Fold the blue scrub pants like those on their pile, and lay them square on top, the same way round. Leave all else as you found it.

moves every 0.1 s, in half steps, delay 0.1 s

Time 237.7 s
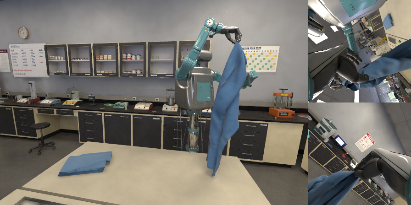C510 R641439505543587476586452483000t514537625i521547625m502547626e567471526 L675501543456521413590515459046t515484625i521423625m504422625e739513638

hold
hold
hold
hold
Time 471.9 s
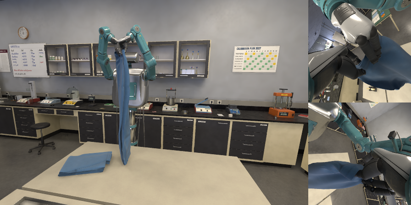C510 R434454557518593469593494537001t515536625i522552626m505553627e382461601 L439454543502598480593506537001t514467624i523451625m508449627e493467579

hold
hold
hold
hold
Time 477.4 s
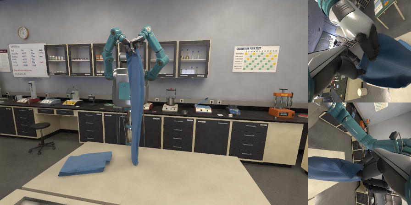C510 R457453559524588458589497545002t515536625i522552626m505554628e391453608 L465452546510596472590503544002t514467624i523451625m508449627e521462588

hold
hold
hold
hold
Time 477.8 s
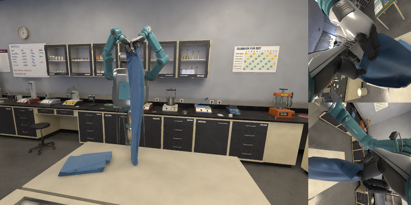C510 R457453559524588458589497545002t515536625i522552626m505554628e391453608 L465452546510596472590503544002t514467624i523451625m508449627e521462588

hold
hold
hold
hold
hold
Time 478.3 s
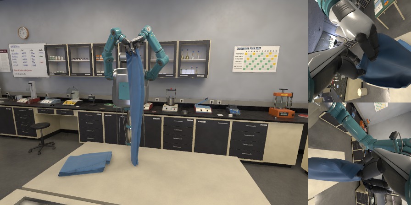C510 R457453559524588458589497545002t515536625i522552626m505554628e391453608 L465452546510596472590503544002t514467624i523451625m508449627e521462588

hold
hold
hold
hold
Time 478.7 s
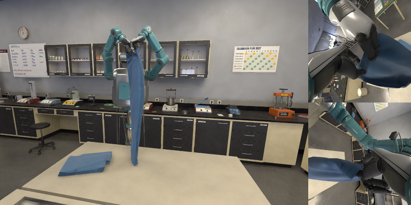C510 R457453559524588458589497545002t515536625i522552626m505554628e391453608 L465452546510596472590503544002t514467624i523451625m508449627e521462588

hold
hold
hold
hold
hold
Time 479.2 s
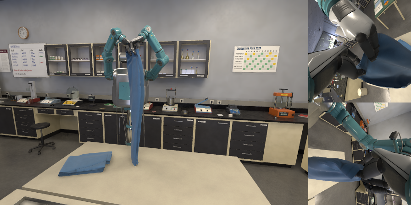C510 R457453559524588458589497545002t515536625i522552626m505554628e391453608 L465452546510596472590503544002t514467624i523451625m508449627e521462588

hold
hold
hold
hold
hold
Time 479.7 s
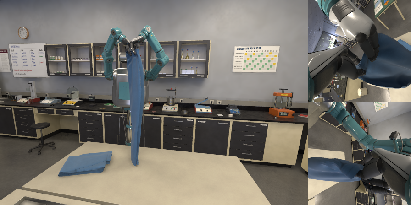C510 R457453559524588458589497545002t515536625i522552626m505554628e391453608 L465452546510596472590503544002t514467624i523451625m508449627e521462588

hold
hold
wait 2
R493498501 L499504498
R490500500 L496508498
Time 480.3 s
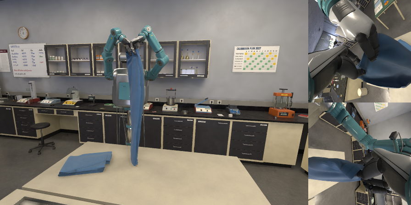C510 R457453559524588458589497545002t515536625i522552626m505554628e391453608 L465452546510596472590503544002t514467624i523451625m508449627e521462588

R486504498 L493510495
R485504497e475500494 L491510495
R482504496e471498495 L489510496
R482506499e471500495 L489512496
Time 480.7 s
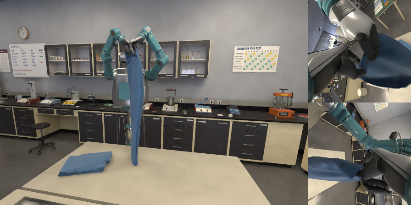C510 R455454558524588458589497545002t515536625i522552626m505554628e387454606 L463453546510596472590503544002t514467624i523451625m508449627e521462587

R480508498e469504494 L486514496
R479508496e469504494 L485514494
R476508496e469504494 L484514492
R475508494e469504496 L481514492
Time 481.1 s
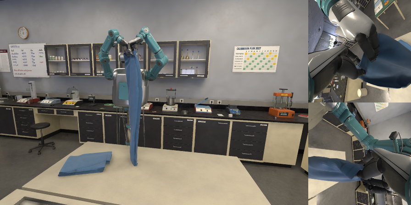C510 R452456557524588458589497545002t515536625i522552626m505554628e380455605 L460455545510596472590503544002t514467624i523451625m508449627e519463586

R472510494e468502498 L479514493
R471510495e465502497 L478514495
R468510495 L477516493
R468508495 L474516490
